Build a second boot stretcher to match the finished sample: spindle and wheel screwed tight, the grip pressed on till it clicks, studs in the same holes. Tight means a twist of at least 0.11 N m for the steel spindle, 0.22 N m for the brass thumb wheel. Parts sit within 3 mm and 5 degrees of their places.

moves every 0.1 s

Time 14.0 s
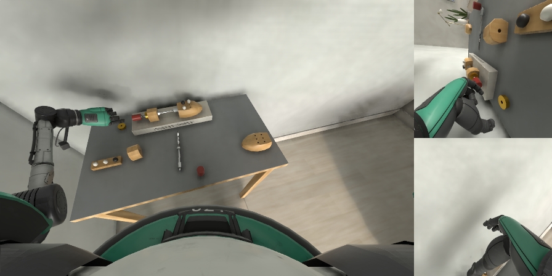C556 R542501348411526537543525587096t515488623i521606624m504606625r487607622l472604602e619542267 L392629365501572570400500502040t515491624i516415625m506456574r490459566l479461560e405586262 E500554

hold
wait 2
L502510506
L503521512
L503529511
L501530505
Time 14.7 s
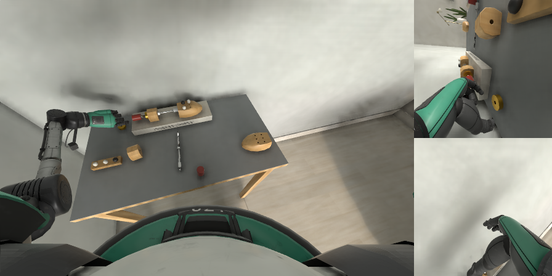C556 R542501348411526537543525587096t515488623i521606624m504606625r487607622l472604602e619542267 L393638369502572570400500502040t515491624i516415625m506456574r490459566l479461560e406584267 E500554

L501526500
L500519499
L500511499
hold
hold
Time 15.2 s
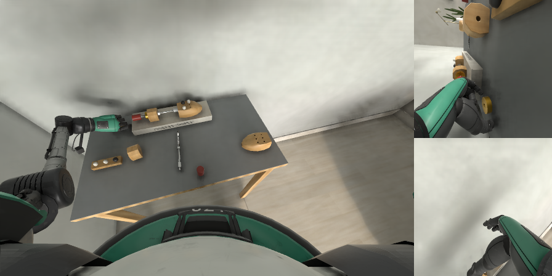C556 R542501348411526537543525587096t515488623i521606624m504606625r487607622l472604602e619542267 L393644369502571570400500502041t513491624i514415625m506456574r490459566l479461560e407583271 E500554

Lt502501500
hold
Lt503501500i502500501
hold
Lt504501501
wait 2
L500502500t503499500i502502500
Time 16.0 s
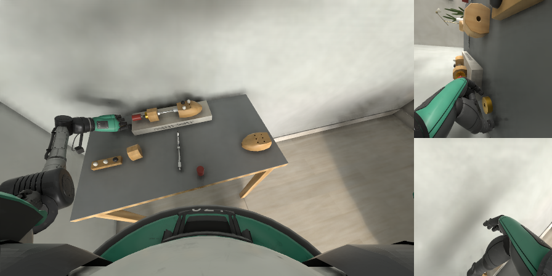C556 R542501348411526537543525587096t515488623i521606624m504606625r487607622l472604602e619542267 L393643369502571570400500502041t514492625i514415626m506456574r490459566l479461560e407583271 E500554

L500499500t502498500i501504500
L500498500t501498500
Lt500497500i500505500
Lt500497500i500505500
Lt500497500i500505500
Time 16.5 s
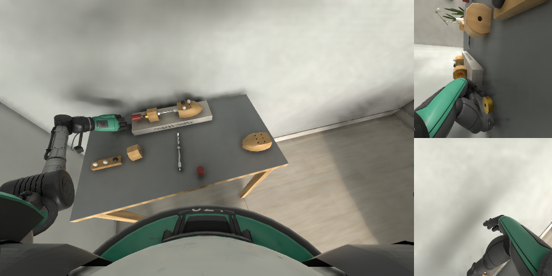C556 R542501348411526537543525587096t515488623i521606624m504606625r487607622l472604602e619542267 L393643369501572570400500502035t515489625i515421625m506456574r490459566l479461560e407583270 E500554

Lt500497500i500505500
Lt500497500i500505500
L499500500t500496500i500505500
Lt500496500i500505500
L499499500t500495500i500505500
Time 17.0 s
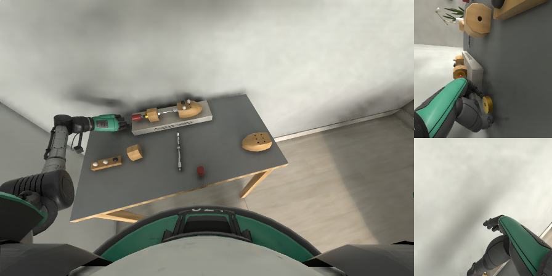C556 R542501348411526537543525587096t515488623i521606624m504606625r487607622l472604602e619542267 L393643369501572570400500502027t515484625i515428626m506456574r490459566l479461560e407583270 E500554

Lt500495500i500506500
Lt500495500i500506500
Lt500495500i500501500
Lt500498500
Lt500494499i500507498m500500499r500500499l500500499
Lt501490498i501513497m500500497r500500497l500500497
Ll501500497
